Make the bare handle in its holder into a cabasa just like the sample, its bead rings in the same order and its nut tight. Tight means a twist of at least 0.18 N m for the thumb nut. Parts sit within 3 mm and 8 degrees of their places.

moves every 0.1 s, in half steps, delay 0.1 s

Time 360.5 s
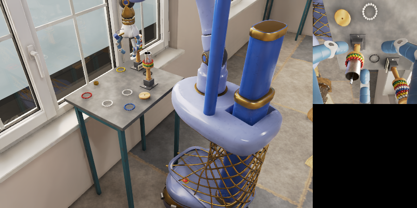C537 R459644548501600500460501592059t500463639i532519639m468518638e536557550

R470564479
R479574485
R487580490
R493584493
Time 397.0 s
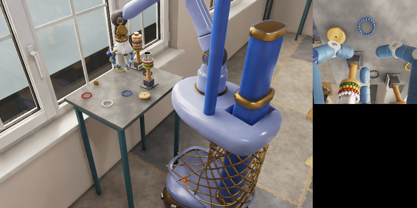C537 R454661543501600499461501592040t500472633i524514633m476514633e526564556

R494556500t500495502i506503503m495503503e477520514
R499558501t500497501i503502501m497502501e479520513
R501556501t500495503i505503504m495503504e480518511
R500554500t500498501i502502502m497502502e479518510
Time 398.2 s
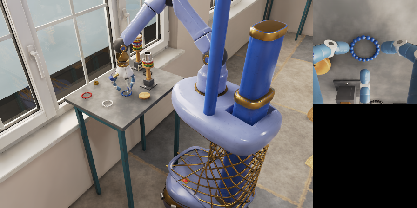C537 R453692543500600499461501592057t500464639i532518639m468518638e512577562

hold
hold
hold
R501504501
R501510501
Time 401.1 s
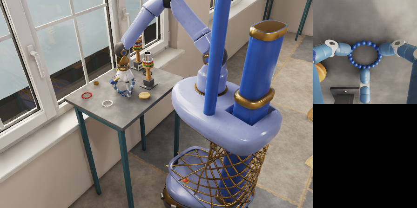C537 R453695543500600499460501592047t500468636i528516636m472516636e510578562

R500484500t500502498
R500486500m502498499
R500490500
R500494500
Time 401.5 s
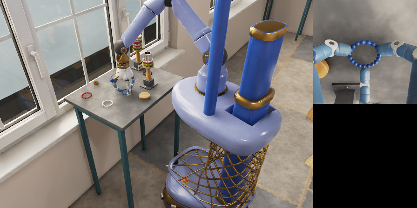C537 R453692543500600499461501592048t500467635i528515636m473515635e511577561

hold
hold
hold
R499500499
R496500496
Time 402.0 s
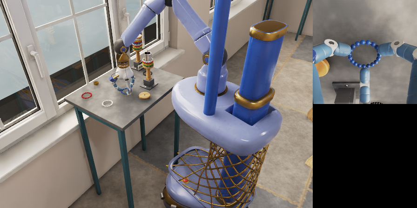C537 R453692543500600499460501592048t500467635i528515636m473515635e511577561

R493500490
R489500486
R483500483
R479500482
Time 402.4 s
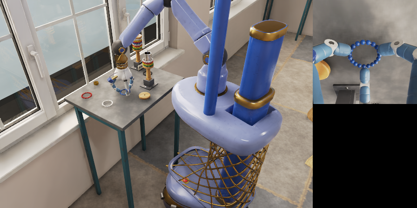C537 R450692540500600499460501592048t500467635i528515636m473515635e509578560

R479498479e484512496
R476498476
R476500476
R476500476
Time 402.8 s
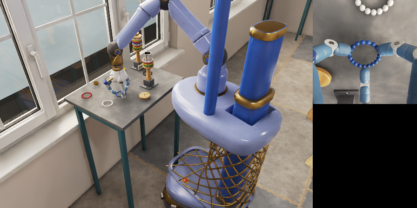C537 R445692535500600499460501592048t500467635i528515636m473515635e505580558

R476500476500500503500m501497499
R476502476
R474500477
R474498477
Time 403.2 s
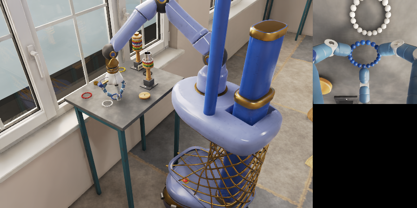C537 R440692529499600499460500592048t500467635i528515636m472514635e501583555

R476498476
R476500476
R477500475
R480498477
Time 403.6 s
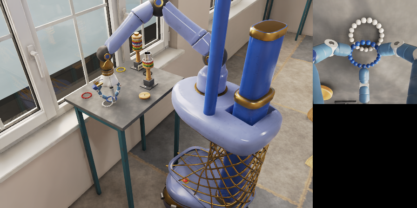C537 R434692523499600499461500592048t500467635i528515636m472514635e497585551

R483498480e486514494
R484498485
R490498490
R494500494i497498498m502499500
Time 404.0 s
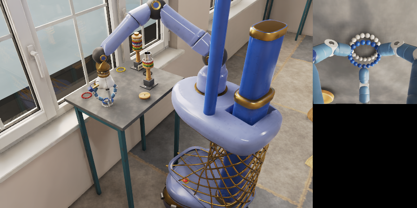C537 R431692520499600499460500592048t500467635i528515636m472514635e494588550

hold
hold
hold
R499502499
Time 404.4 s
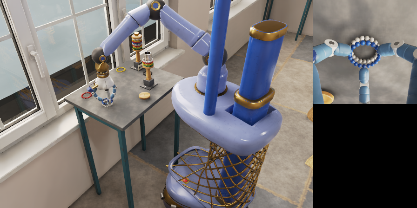C537 R431692520499600499460500592048t500468635i527515635m472515636e494588550

R499504499
R500506500
R500504500i498497498m503499498
R500502500
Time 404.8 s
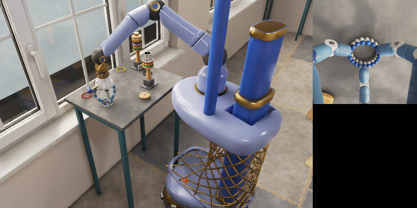C537 R430693520499600499461500592048t500468635i527515635m472515636e494589549

R500502500t500502500i498498499m502499499
Rt500501500i499500500m501500500
Rt500499500i500501501m499500501
Rt500498502i501501503m498500503
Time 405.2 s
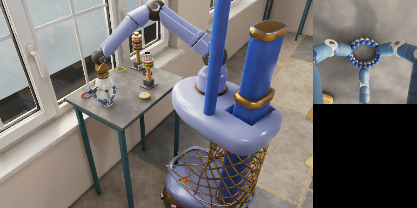C537 R430693520499600499460500592048t500468635i528515635m472515636e494589549

Ri502501504m497501504
Rt500497504i502501504m497501504
Rt500496505i503502505m497502505
hold
Rt500497503i502502502m499502501
Rt500498501i502502500m499502500
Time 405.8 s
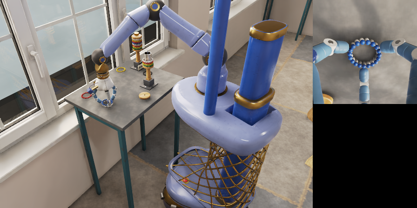C537 R430693520499600499460500592058t500462641i532518642m467517642e494589549

hold
Rt500499500i502501500m499502500
Rt500499500m499501500
Ri501501500m499501500
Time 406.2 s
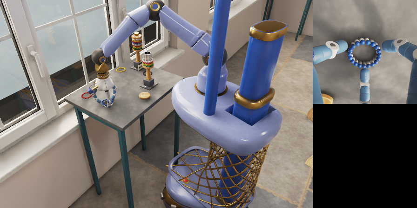C537 R430693520499600499460500592063t500460642i534520642m466520642e494589549

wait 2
R500502500
R500504500
R500504500
R500504500t500501498i499499498m501500498
R500504500t500504499i496497499m504498499
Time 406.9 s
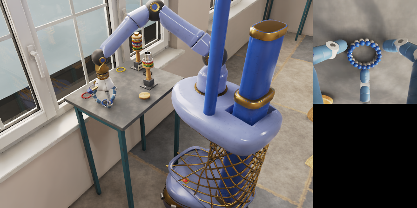C537 R430694520499600499460500592063t500460642i534520642m466520642e493589549

R500504500t500502498i498499498m502499498
R501504499t500502500i498499500m502499500
R501504499t500504499i495497499m505497499
Rt500500499i501500500m499500500
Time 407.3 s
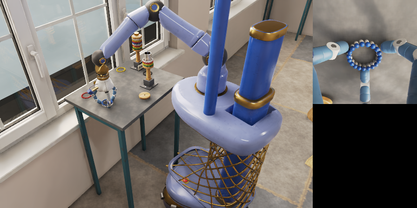C537 R430695520499600499460500592057t500463640i532518640m468518640e493590549

Rt500501500i497499499m502499499
Rt500502500i496498498m504498498
Rt500503500
Rt500503499i496498498m504498498
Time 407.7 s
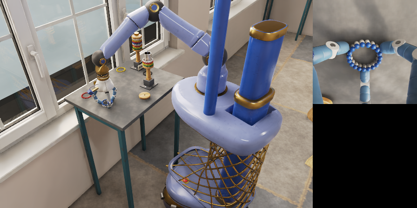C537 R430695520499600499460500592053t500464640i529517639m470517639e493590549

R499502501t500503498
Ri497498498
hold
hold
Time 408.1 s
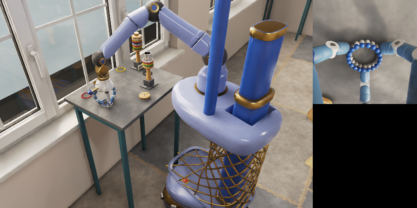C537 R430696520499600499460500592052t500465639i529517638m471517639e493590549

R500498500
R500494500
R500490500
R500488500
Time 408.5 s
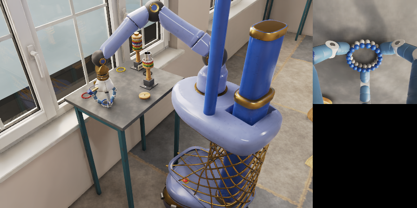C537 R430695520499600499460500592052t500465639i529517638m471517639e493589549

R500486500i497499499
R500486500
R501490499
hold
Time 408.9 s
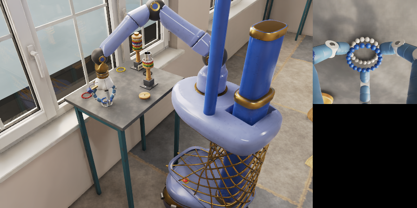C537 R430692520499600499460500592052t500465639i529517638m471517639e494588549

R500500500
hold
Rt500502499i496498497m504498497
R500494500t500502499
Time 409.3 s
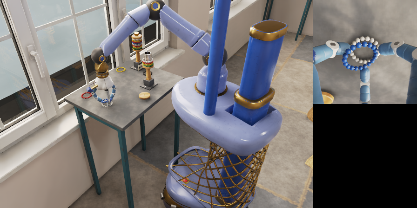C537 R430692520499600499460500592047t500467638i527516637m473516638e494588549

R500490500t500498498i503501498m496502498
R501482501t500501495i503502499m497502498
R504472501t500500498i501500499m499500499
R506468503t500500498i500500498m500500498
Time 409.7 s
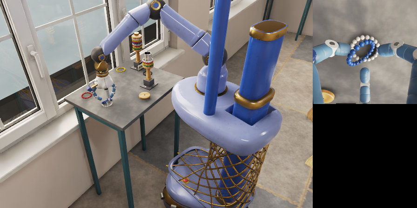C537 R431688520499600499461500592049t500468634i528516635m472516635e496586549

R503480503501502499500t500500499i499500499m501500499
Rt500503498i497498498m504498498
Rt500501500i501500500m499500500
Rt500502499i497498498m503498498
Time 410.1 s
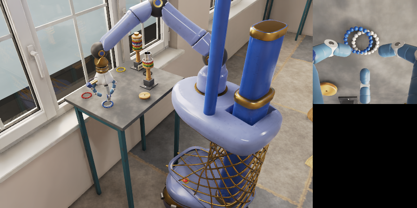C537 R431686520500600500461500592045t500469633i526515633m474515633e496584549

Rt500503498i496498497m504498497
hold
R500500497501500501500t500501499i499499499m501499499
R501502493506500503500t500497502i504502503m496502502
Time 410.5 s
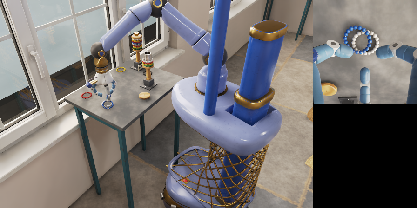C537 R431686520499600500461500592038t500472631i523513630m477513631e496584548

R504506490508502503500t500495503i506503504m494503504
R504508487511502506500t500496502i505503503m495503503
R503510486514502506500t500497501i504503503m496503503
R504510484514502506500t500498502i503502503m497502503
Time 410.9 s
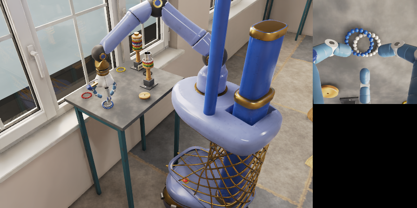C537 R431687518496600507462492592049t500467634i528516634m472516634e495582543

R504510484514500506500t500497503i503502503m497502503
R504510487513500504500t500497504i503502503m497502503
R503510492508502503500
R501512496504500501500t500498502i502501502m498501502
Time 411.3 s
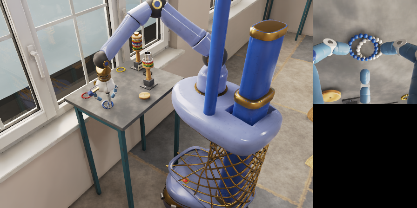C537 R432690515493598517464482591057t500464638i532519638m468519638e494582537

R500512500501500501500t500499501
R501512501
R501506501
R499502501
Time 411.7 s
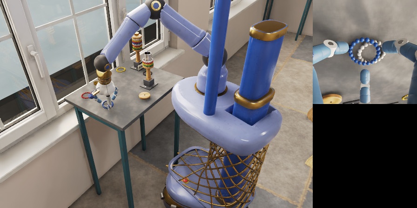C537 R432692515492598518464481591060t500463639i533519639m467519639e493583536

Rt500499500
hold
hold
R501504501
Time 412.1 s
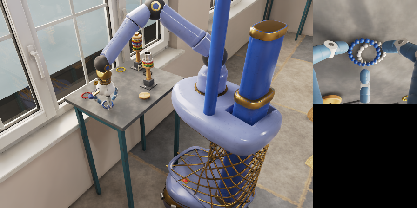C537 R432693516492598518464481591060t500462639i533519639m467519639e493583536

R501506501t500502498i498499498m502499498
R500506500t500503499i496498499m504497499
R500506500t500501499i498499499m502499499
Rt500502500i497498499m503498499
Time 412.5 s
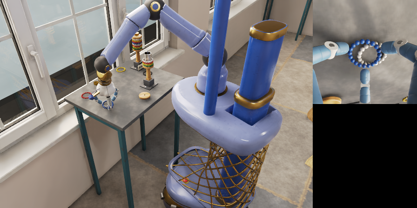C537 R432694516492598518464481591055t500464638i531518638m470518638e493583536

Rt500504500i495497499m505497499
Rt500504499i495497498m505497498
Rt500498500i502501500m498501500
Rt500498500i502501500m498501500
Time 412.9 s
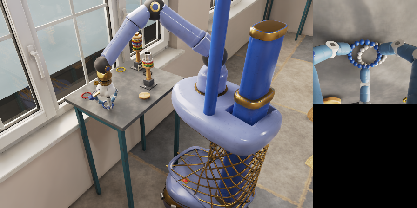C537 R432694516492598518464481591050t500466637i529517637m472516637e493583536

Rt500499500i501500500m499500500
R500502500t500502499i499499499m501499499
hold
Rt500505495i497499495m503499495
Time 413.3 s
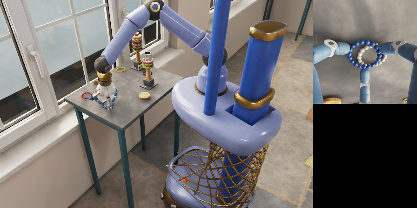C537 R432694516492598518464481591051t500467636i529517636m471516636e493584536

Rt500501499i499500500m501500500
hold
Rt500499500i500500501m500500501
Rt500501499
Ri499499499
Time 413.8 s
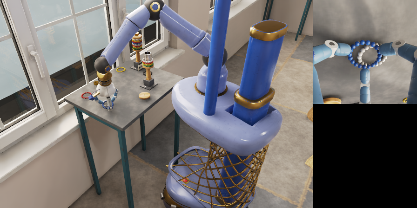C537 R432694516492598518464481591050t500467635i529517636m472517636e493584536

hold
hold
R500498503
R500494503
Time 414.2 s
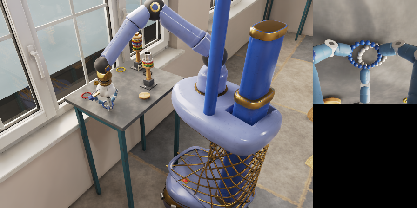C537 R432694516492598518464481591049t500468635i528516635m472517636e493583536

R500492500496500499500
R500490500490500496500
R499486501484500493500
R499486501482500493500t500503498i498499497m503498497
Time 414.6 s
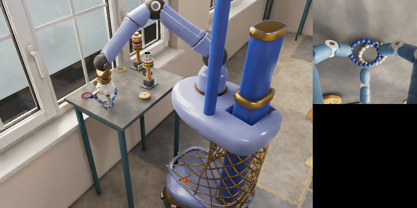C537 R432692516496599509463490593048t500468634i528516635m472516635e494584540

R500490503482500493500t500509498i493496497m507496497
R500492503483500494500t500510499i492495498m509495498
R500496503489500497500i490494499m509495499
Rt500507500i496498500m505497500
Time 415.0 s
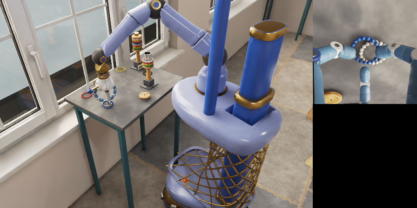C537 R432690516499600500463500593030t500478633i520512633m480512633e495585546

R500500500i496498500m505497500
Rt500500499i499500499m501499499
Rt500499500i498499500m502499500
R500500500500498500500t500496500i502501500m498501500
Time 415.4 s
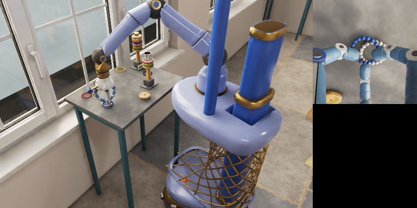C537 R432690516499600499463500593023t500480632i517510632m483510632e495585546

R500500500501492499500
R500500500503486497500t500496500i504502500m496502500
R501500499504476496500t500498500m497502500
R501500499507470496500t500497500i503502500m496502500
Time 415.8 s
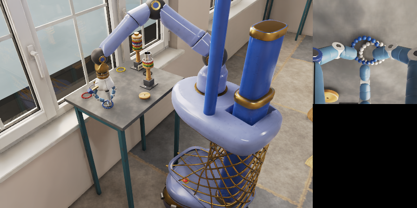C537 R432690516501600501453500588030t500476633i520512632m480511633e494586546

R499500499508466497500
R499500499508466497500t500496500i503502500m496502500
R501500499508466497500
R500502497508464497500t500496500i503502500m497502500
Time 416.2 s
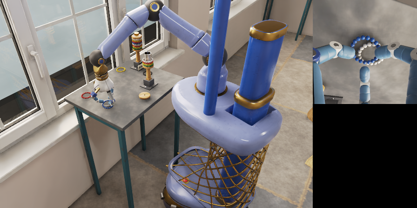C537 R432691516502600508432496573038t500473633i523513632m477513633e492587544

R501502499508464497500i503502500
R501500499510466499500t500497500i503502500m497502500e497504497
R501500499508466500500t500497500i503501500
R501502499508464500500t500497501i503502501m497502501
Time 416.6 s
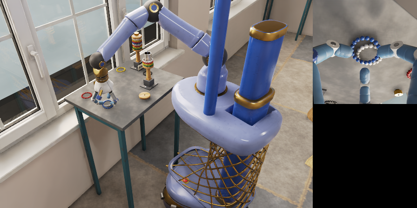C537 R432691516500599515415493552045t500469633i526515632m474515633e491588543

R503500497508464500500t500497502i503501502m497502502
R503500497508466500500t500496504i504502504m496502504
R501502499507468501500t500497503
R500500500507472501500t500497503i502501503
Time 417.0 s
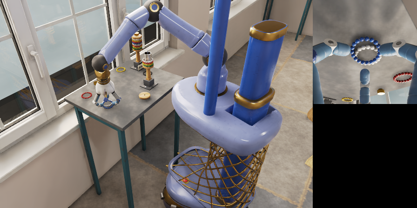C537 R432691516495598520404490527054t500465636i530517636m470517636e492587541

R500498500506480503500t500499501
R500498500503488503500
hold
hold
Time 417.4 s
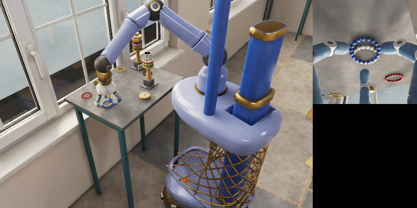C537 R432691516492597522402488516055t500464637i531518637m469518637e493586541

R499504501
R499508501
R499510501
R499510501
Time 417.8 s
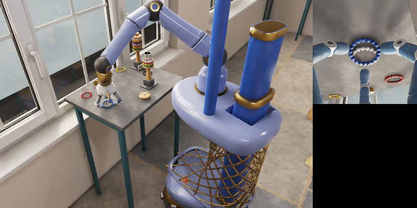C537 R432693516492597522402488517055t500464637i531518637m469518637e492587541

R499510501
R500508503
R501504501
R500502500
